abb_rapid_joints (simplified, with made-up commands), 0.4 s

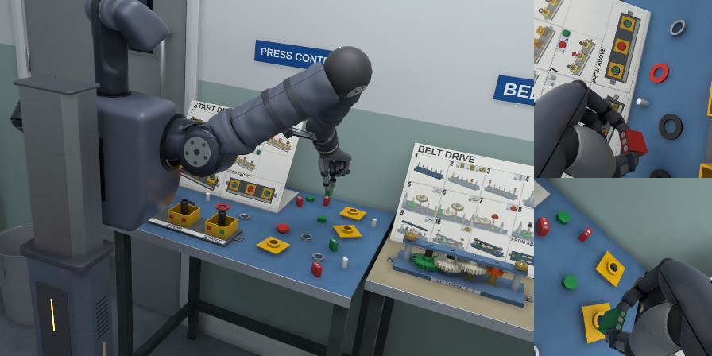R joints -11 128 -11 124 63 -34 69, 462 -419 158, -2 -14 -99, 99 -13 0, 10, tips 15 30 124, 15 64 125, 6 45 63, -10 43 56, -22 42 51. L joints 50 31 -55 135 40 -95 24, 417 50 122, 17 14 -97, -64 77 0, 10, tips 13 -30 124, 16 -64 125, 6 -45 62, -10 -42 56, -22 -41 51. Torso joints 622. Camera -843 -676 700, 88 30 -38, 36 -93 8
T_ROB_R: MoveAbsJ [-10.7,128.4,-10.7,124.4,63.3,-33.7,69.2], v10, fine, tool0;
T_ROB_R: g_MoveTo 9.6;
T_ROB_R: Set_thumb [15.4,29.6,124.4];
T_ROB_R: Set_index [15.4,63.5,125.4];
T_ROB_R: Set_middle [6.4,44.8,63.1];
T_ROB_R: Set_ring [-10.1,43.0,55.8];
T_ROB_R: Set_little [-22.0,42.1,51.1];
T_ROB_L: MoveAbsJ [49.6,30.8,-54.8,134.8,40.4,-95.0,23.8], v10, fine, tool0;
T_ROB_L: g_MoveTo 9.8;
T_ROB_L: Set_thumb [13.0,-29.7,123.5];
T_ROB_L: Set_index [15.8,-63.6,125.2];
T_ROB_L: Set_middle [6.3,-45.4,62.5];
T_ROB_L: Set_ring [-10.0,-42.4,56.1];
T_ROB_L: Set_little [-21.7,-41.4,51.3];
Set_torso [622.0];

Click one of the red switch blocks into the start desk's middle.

T_ROB_R: MoveAbsJ [-11.2,127.7,-10.5,124.4,62.4,-34.1,69.7], v150, fine, tool0;
T_ROB_R: g_MoveTo 0.0;
T_ROB_R: Set_thumb [19.3,65.8,107.6];
T_ROB_R: Set_index [22.1,28.4,107.4];
T_ROB_R: Set_middle [6.3,44.9,63.1];
T_ROB_R: Set_ring [-10.2,43.3,55.5];
T_ROB_R: Set_little [-21.7,42.2,51.2];
T_ROB_L: MoveAbsJ [44.2,32.9,-58.5,133.3,33.8,-88.6,22.6], v60, fine, tool0;
T_ROB_L: g_MoveTo 0.0;
T_ROB_L: Set_thumb [18.9,-62.7,109.5];
T_ROB_L: Set_index [21.4,-30.2,109.3];
T_ROB_L: Set_middle [6.3,-45.4,62.4];
T_ROB_L: Set_ring [-10.5,-41.9,56.6];
T_ROB_L: Set_little [-21.3,-41.4,51.3];
Set_torso [665.4];
